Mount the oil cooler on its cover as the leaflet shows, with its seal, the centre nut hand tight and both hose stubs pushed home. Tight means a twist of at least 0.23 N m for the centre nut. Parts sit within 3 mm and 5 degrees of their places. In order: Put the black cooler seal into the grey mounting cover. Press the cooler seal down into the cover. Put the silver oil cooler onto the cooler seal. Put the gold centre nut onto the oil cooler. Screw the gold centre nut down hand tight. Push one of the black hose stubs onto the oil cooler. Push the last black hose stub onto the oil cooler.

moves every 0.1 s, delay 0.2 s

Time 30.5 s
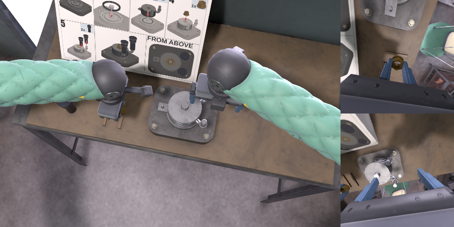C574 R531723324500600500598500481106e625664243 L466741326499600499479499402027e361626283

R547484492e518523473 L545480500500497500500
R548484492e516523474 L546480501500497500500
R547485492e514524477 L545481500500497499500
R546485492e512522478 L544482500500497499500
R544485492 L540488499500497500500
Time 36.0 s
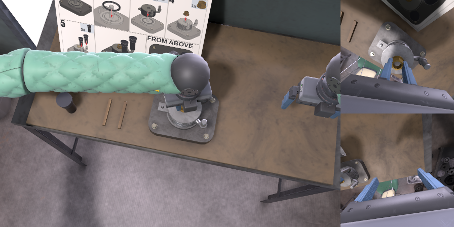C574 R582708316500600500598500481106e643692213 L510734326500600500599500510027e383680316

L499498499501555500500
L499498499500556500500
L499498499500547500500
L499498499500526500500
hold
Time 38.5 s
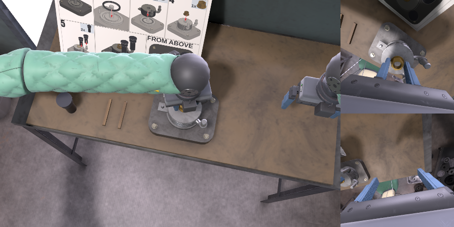C574 R582708316500600500598500481106e643692213 L509734326500600500596500527038e383680316

L499498499500446500500
L499498499500444499500
L499498499500445500500e507485495
L499499499500444500500
L500498499501445500500
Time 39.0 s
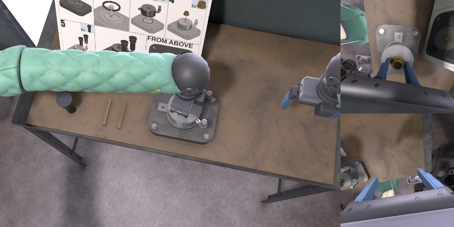C574 R582708316500600500598500481106e643692213 L509734326500600500525500597038e383671313

L499498499500444500500e509481493
L499498499500442500500
L499498499500442500500
L499498499500441500500
L499498500501441500500
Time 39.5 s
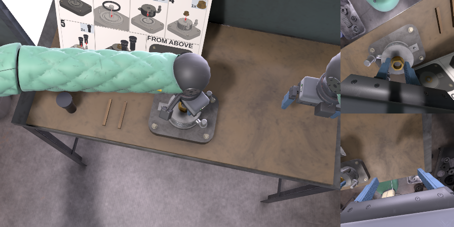C574 R582708316500600500598500481106e643692213 L510734326500600500429500570038e386659309

L499498499501443500500e514478488
L499498498500443500500
L499498499500442500500
L499498499500441500500e518476485
L499498499500443500500
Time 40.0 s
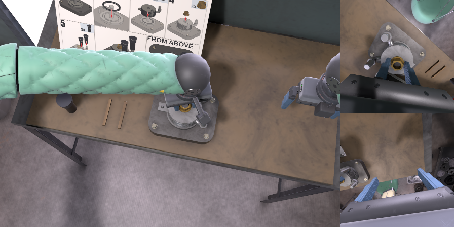C574 R582708316500600500598500481106e643692213 L510734326500600500405500468038e390645302

L499498499500457500500
L499498499500479500480
hold
hold
hold
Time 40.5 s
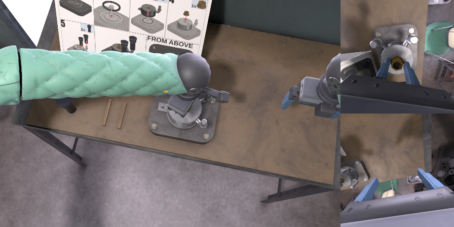C574 R582708316500600500598500481106e643692213 L510734326500600500450500414038e395633294

hold
L499499499500515500500
L499499499500538500500
L499499499500553499500
L499499499500557499500
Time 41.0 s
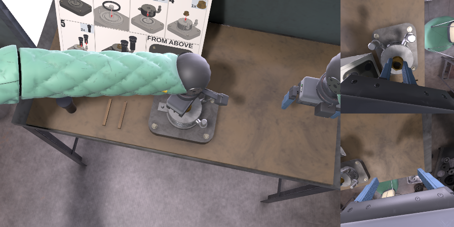C574 R582708316500600500598500481106e643692213 L510734326500600500437500423027e395635295

L499499499500556499500e495531519
L500499499500557499500
L500499499500557499500
L500499499500558499500
L500499499500558500500
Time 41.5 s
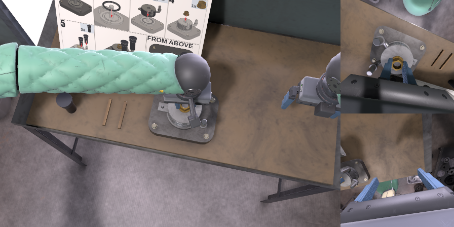C574 R582708316500600500598500481106e643692213 L509734326500600500401500516027e388648304

L500499499500557500500e500529513
L500499499499557499500
L500499499499557500500
L500499499500558500500e502526510
L500499499500557499500
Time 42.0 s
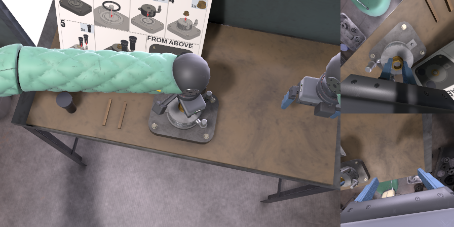C574 R582708316500600500598500481106e643692213 L509734326500600500467500594027e385662310

L500499499499557499500
L500499499499557500500e504523508
L500499498500557500500
L500499498500558500500
L500499498499557500500
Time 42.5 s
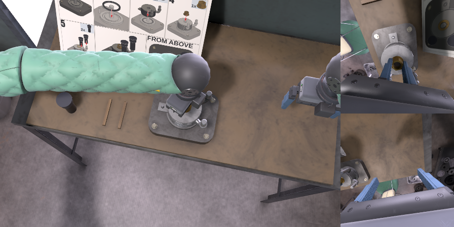C574 R582708316500600500598500481106e643692213 L509734327500600500567500575027e384673314

L500499498499558500500e505521506
L500499498500556500500
L500499498500555500500
L500499498499553500500
L499499498500553500500
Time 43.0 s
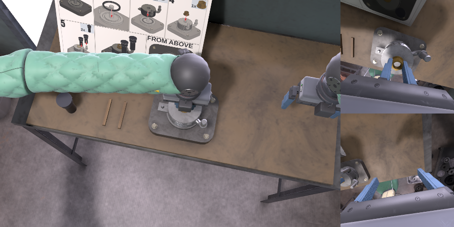C574 R582708316500600500598500481106e643692213 L510734327500600500597500478027e383682317

L499499498500554500500e506514503
L499499498500555500500
L499499498500546500500
L499499499500526500500
hold
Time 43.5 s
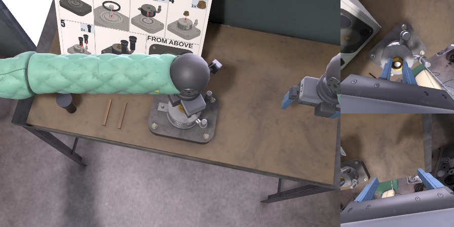C574 R582708316500600500598500481106e643692213 L510735327500600500534500406027e383690318

hold
hold
L499499499500500500511
hold
hold
hold
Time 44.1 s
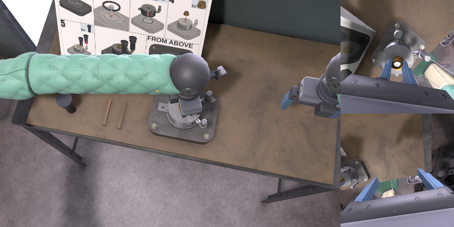C574 R582708316500600500598500481106e643692213 L510735327500600500521500402028e384691319

L499498498500491500500
L499498498500470500500
L499498499500452500500e504490498
L499498499500446500500
L499497499500444500500
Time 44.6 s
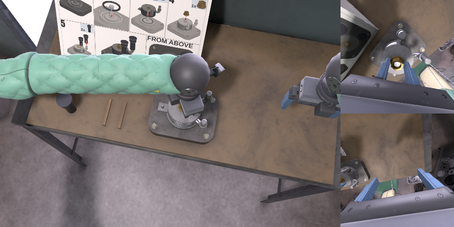C574 R582708316500600500598500481106e643692213 L510735326500600500540500408038e384690318

L499498499500444500500
L499499499500445500500
L499499499500444500500e505489498
L499498499500444500500
L499497499500445500500
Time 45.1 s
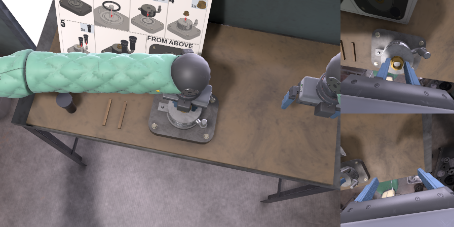C574 R582708316500600500598500481106e643692213 L510735326500600500599500487038e384683317

L499499499500444500500e505486496
L499499499501444499500
L499497499501444500500
L499498499500444500500
L499499499500444500500
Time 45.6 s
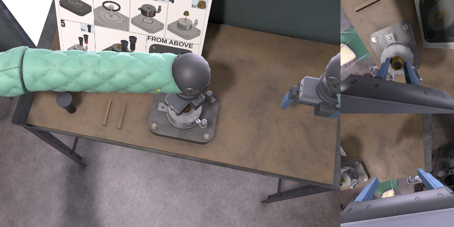C574 R582708316500600500598500481106e643692213 L510735327500600500562500579038e384674314

L499498499500445499500e507485495
L499498499500444499500
L499498498500445500500
L499499498500444500500e511481492
L499498499500442500500
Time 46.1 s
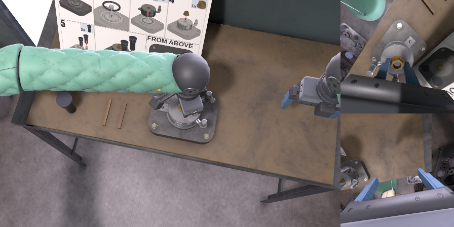C574 R582708316500600500598500481106e643692213 L510735327500600500462500593038e384664311

L499498499500441500500
L499498499500441500500
L499498499500442500500e515477488
L499498499500443500500
L499498499500441500500
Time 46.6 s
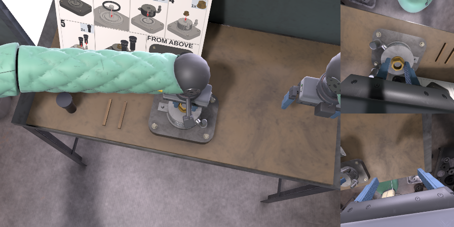C574 R582708316500600500598500481106e643692213 L510735326500600500401500510038e387651305

L498498499500454500500
L499498499500478500500
L499498499500494500480
hold
hold
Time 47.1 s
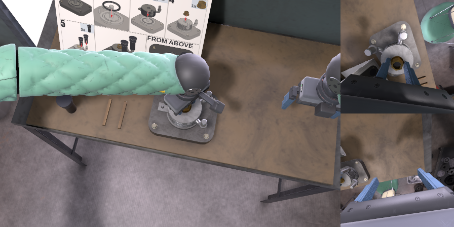C574 R582708316500600500598500481106e643692213 L510735326500600500426500433038e392639298

hold
L499499499500514500500
L499499499500537500500
L499499499500553500500
L499499499500558500500e496532519
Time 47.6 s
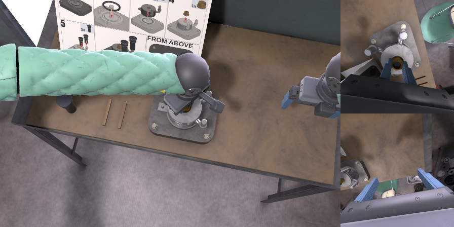C574 R582708316500600500598500481106e643692213 L510734326500600500422500438027e391640298

L500499499500559500500
L500499499500559500500
L500499499500558499500
L500499499500558499500e500529513
L500499499500558500500
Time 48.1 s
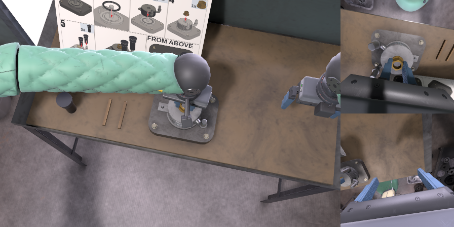C574 R582708316500600500598500481106e643692213 L509735326500600500407500537027e387654307

L500499499500558499500
L500499499500555499500
L500499499500555500500e503524509
L500499499500556500500
L500499499500557500500
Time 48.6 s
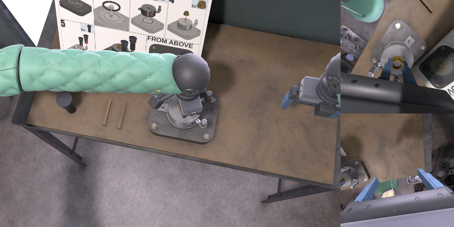C574 R582708316500600500598500481106e643692213 L509735326500600500486500599027e384667312

L500499499499556500500
L500499499499555500500e504520506
L500499499500557500500
L500499499500556500500
L500499499499555500500
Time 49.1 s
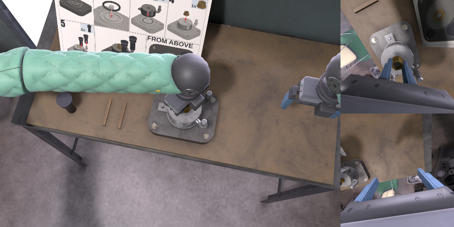C574 R582708316500600500598500481106e643692213 L509735327500600500579500562027e383677315

L500499499500556500500
L500499499500556500500e505516504
L500499499500556500500
L500499499500556500500
L500499499500557500500
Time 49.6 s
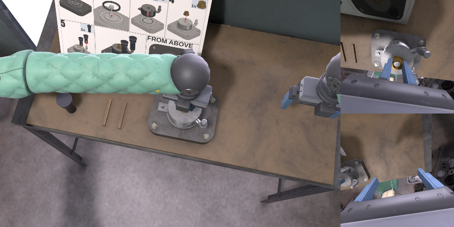C574 R582708316500600500598500481106e643692213 L510735327500600500593500463027e383685317

L499499499500554500500
L499499499500539500500
L499499499500516500500
L500499499500503500500
hold
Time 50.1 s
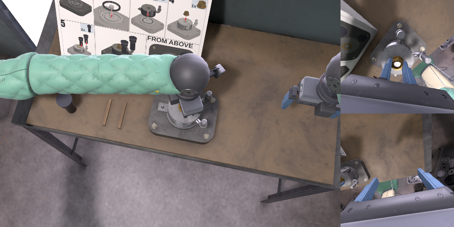C574 R582708316500600500598500481106e643692213 L510735326500600500524500403027e384692319

hold
L499499499
L499498498500500500511
hold
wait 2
L499499499500499500500
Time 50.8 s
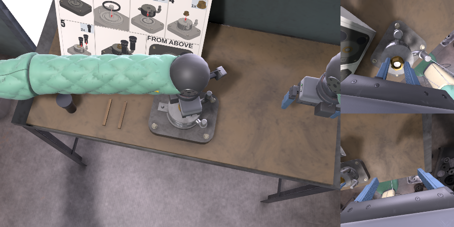C574 R582708316500600500598500481106e643692213 L510735326500600500522500402038e384692319

L499499499500483500500
L499499499500462500500e504493499
L499498499500449500500
L499498499500444500500
L499498499500445500500
L498498499500444500500e504490498
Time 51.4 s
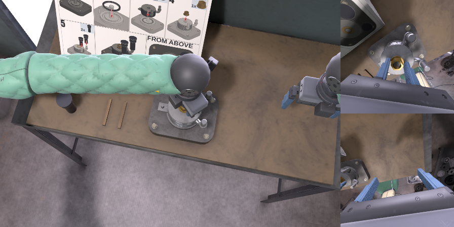C574 R582708316500600500598500481106e643692213 L510735326500600500564500423038e384688318

L499499499500444500500
L499498499500445500500
L499498499500445500500e504488497
L499498499501445499500
L499498499501445500500
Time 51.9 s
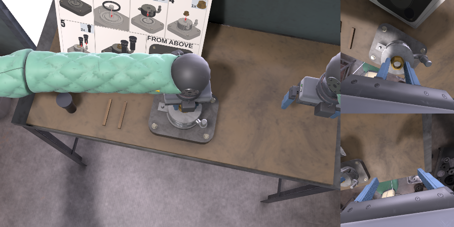C574 R582708316500600500598500481106e643692213 L509735326500600499599501516038e384682317

L499498499500445500500e507488497
L499498499500445500500
L499499499500444499500e506484495
L499498499500445499500
L499498498500444500500
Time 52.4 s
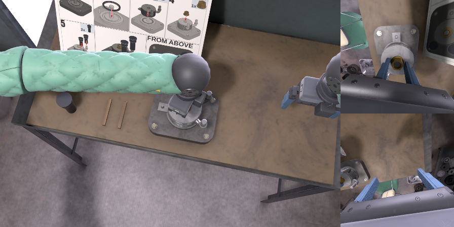C574 R582708316500600500598500481106e643692213 L509735326500600500536500593038e384673314

L499499499500444500500
L499498499500443500500e509482493
L499498499500443500500
L499497499500441500500
L499498499500443500500
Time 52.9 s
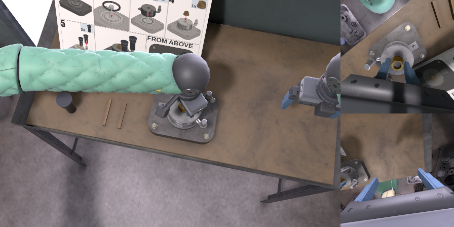C574 R582708316500600500598500481106e643692213 L510735326500600500438500578038e385662310

L499499499500442500500e513478489
L499499499500441500500
L499498499500442500500
L499498499500446500500
L498498499500464500500
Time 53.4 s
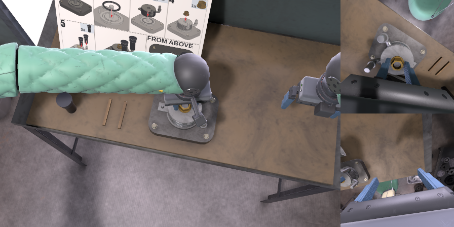C574 R582708316500600500598500481106e643692213 L510735326500600500402500479038e389648303

L498498499500486500480
hold
hold
hold
hold
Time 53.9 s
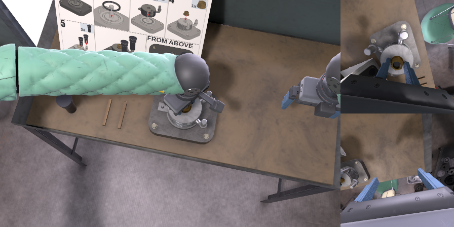C574 R582708316500600500598500481106e643692213 L509735326500600500426500432036e391641299

hold
L499498498500502500500
L499498498500520500500
L499498498500541500500
L499498498500552500500e498528517
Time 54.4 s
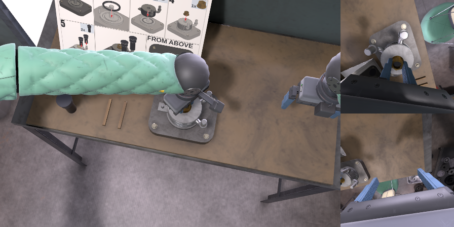C574 R582708316500600500598500481106e643692213 L509735327500600500423500436027e391641299

L499498498500555500500
L499498498500556500500
L499498498500554500500
L499498498500554500500
L499498498500554500500e501527512
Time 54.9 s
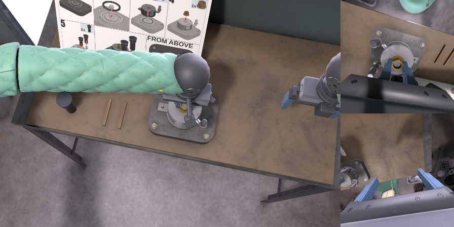C574 R582708316500600500598500481106e643692213 L510735327500600500403500526027e387653306

L499498498500555500500
L499498498500554500500
L498498498500554500500
L498498498500555500500e502524509
L498498498500555500500
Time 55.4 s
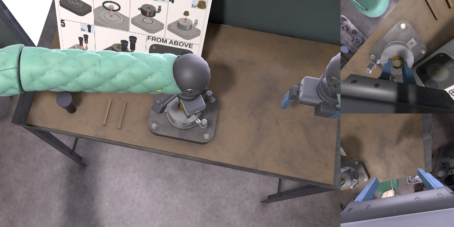C574 R582708316500600500598500481106e643692213 L510735327500600500470500595027e384665311

L498498498500554500500
L498498499500554500500e504522507
L498498499500555500500
L498498499500554500500
L499498499500554500500e506517505
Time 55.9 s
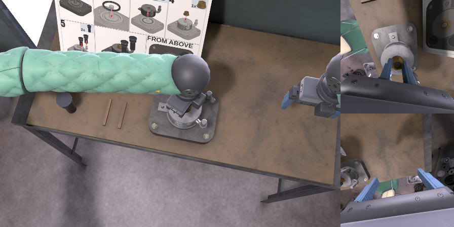C574 R582708316500600500598500481106e643692213 L510735326500600500565500576027e383675315

L499498499500554500500
L499498499500554500500
L499498499500554500500
L499498499500553500500
L499498499500553500500
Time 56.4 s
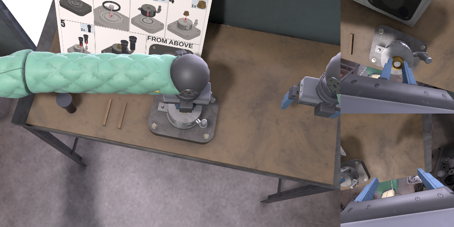C574 R582708316500600500598500481106e643692213 L509735326500600500599500485027e383683317

L499498499500554500500e507513503
L499498499500555500500
L499498499500552500500
L499498499500533500500
L500498499500512500500
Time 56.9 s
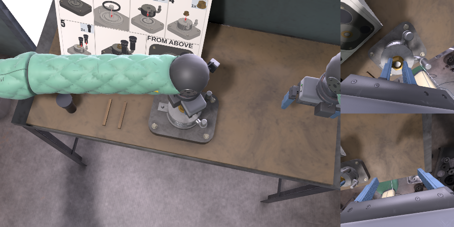C574 R582708316500600500598500481106e643692213 L509735326500600500540500408027e383690318

hold
hold
L499498499500500500511
hold
hold
hold
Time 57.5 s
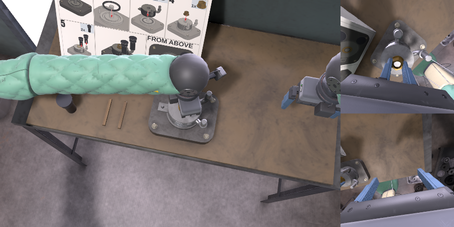C574 R582708316500600500598500481106e643692213 L509735326500600500521500402027e384692319

L499499498500497500500
L499499498500481500500
L499498499500462500500
L499498499500451500500e503490498
L499499499500449500500
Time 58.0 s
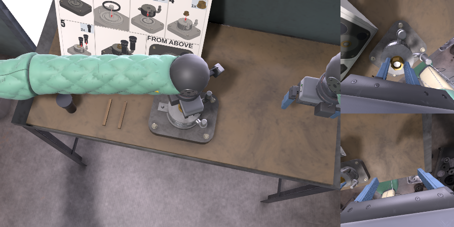C574 R582708316500600500598500481106e643692213 L509735326500600500540500408038e384692319

L499498499500449500500
L499498499500450500500
L499499499500449500500
L499498499500449500500
L499498499500449500500e506489498
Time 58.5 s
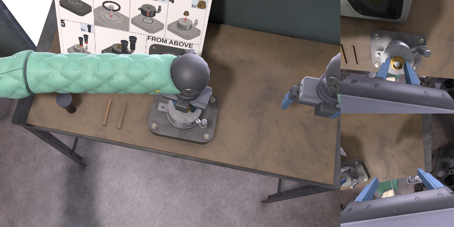C574 R582708316500600500598500481106e643692213 L509735326500600500598500478038e383686317

L499498499500450500500
L499498499501450500500
L499499499500448500500
L499498499500449499500e505488497
L499498499500449500500
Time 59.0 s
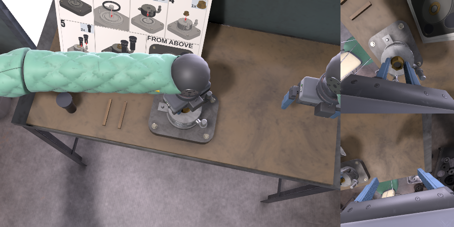C574 R582708316500600500598500481106e643692213 L509735326500600500574500567038e383678316

L499498498500449500500
L499498498500449500500
L499498499500450500500e507485495
L499498499501449500500
L499498499501450500500
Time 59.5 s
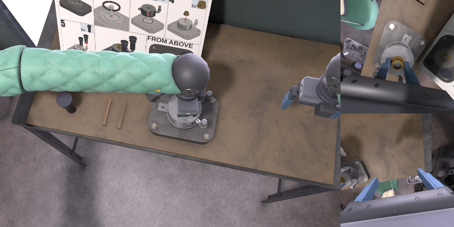C574 R582708316500600500598500481106e643692213 L509735326500600499488501599038e384670313

L499499499500449500500
L499499499500450500500e509484493
L499498499500452500500
L499497499500467500500
hold
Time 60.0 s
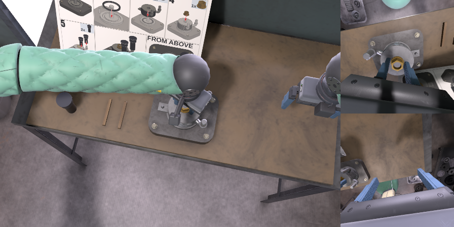C574 R582708316500600500598500481106e643692213 L509735326500600500413500549038e385659309

hold
hold
L499499499500500500480
hold
hold
hold
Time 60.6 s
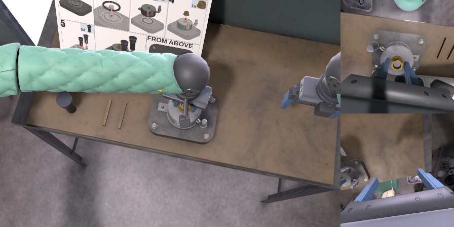C574 R582708316500600500598500481106e643692213 L509735326500600500405500531038e386656307

L499498499501510500500
L499498499501530499500
L499498499500545499500
L499498499500550499500
L499498499500550499500e502523510
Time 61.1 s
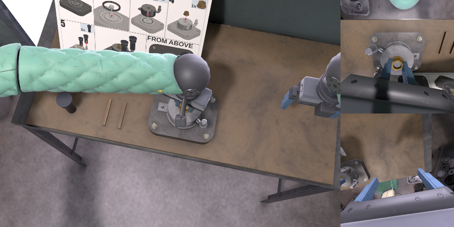C574 R582708316500600500598500481106e643692213 L509735326500600500413500549027e386658308

L499498498500551500500
L499498498500552500500
L499498498500552500500
L499498498500551500500
L499498498500551500500e505520506
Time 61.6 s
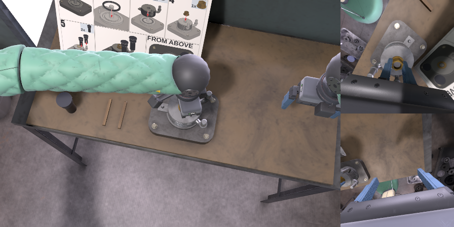C574 R582708316500600500598500481106e643692213 L509735326500600500489500599027e384669313

L499498498500551500500
L499498498500552500500
L499498498500552500500
L499498498500551500500e506517505
L499498498500551500500
